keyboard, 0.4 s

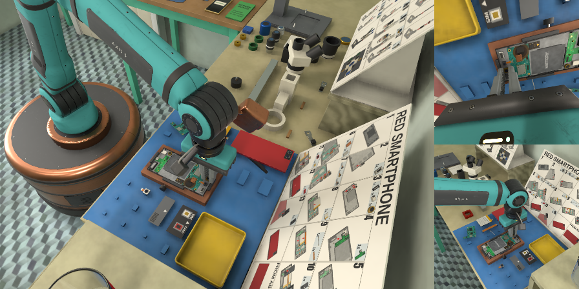R -9 600 362, 0 100 0, -89 0 47, 10. Camera 639, 2 80 61, 100 -2 0

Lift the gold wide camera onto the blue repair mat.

> a2 w1 x3
